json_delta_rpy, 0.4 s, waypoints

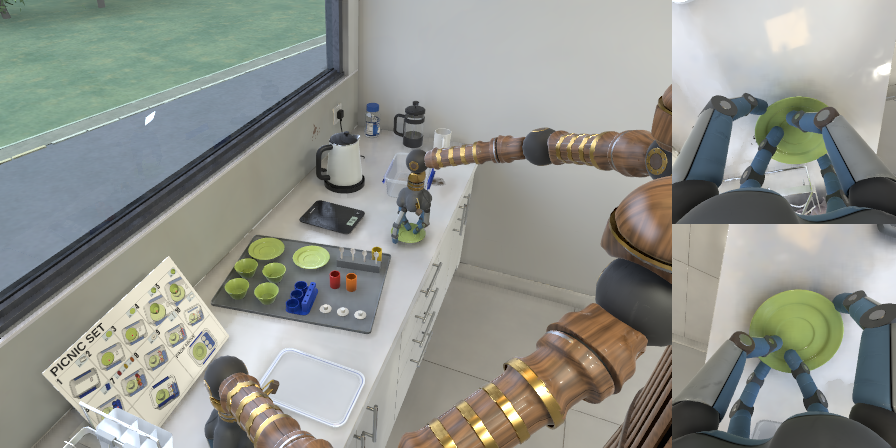R 785 -508 23, 0 0 -100, 98 -18 0, 11, tips 0 -17 179, 97 0 178, 0 14 178, -44 1 180. L 670 518 51, 0 0 -100, -77 -64 0, 14, tips 0 18 179, 43 -1 180, -1 -15 179, -96 0 179. Base. Camera 152 879 1102, 47 -67 -57, -82 -57 -2

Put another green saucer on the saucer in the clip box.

{"right": {"position": {"x": -0.1, "y": 0.7, "z": 4.7}, "rotation": {"roll": 0.0, "pitch": -0.1, "yaw": 0.0}, "grip": 0.07, "thumb": {"thumb_x": 0.0, "thumb_y": -0.3, "thumb_z": -0.3}, "index": {"index_x": -16.6, "index_y": -0.4, "index_z": 2.2}, "middle": {"middle_x": -1.0, "middle_y": 3.7, "middle_z": 1.1}, "ring": {"ring_x": 14.8, "ring_y": -2.0, "ring_z": -5.2}}, "left": {"position": {"x": 1.8, "y": -5.8, "z": 3.7}, "rotation": {"roll": 0.1, "pitch": 0.0, "yaw": 0.0}, "grip": 0.11, "thumb": {"thumb_x": 0.0, "thumb_y": 2.3, "thumb_z": 1.1}, "index": {"index_x": -13.9, "index_y": -0.4, "index_z": -5.0}, "middle": {"middle_x": -1.4, "middle_y": -4.6, "middle_z": 2.2}, "ring": {"ring_x": 14.7, "ring_y": -0.4, "ring_z": 2.0}}}
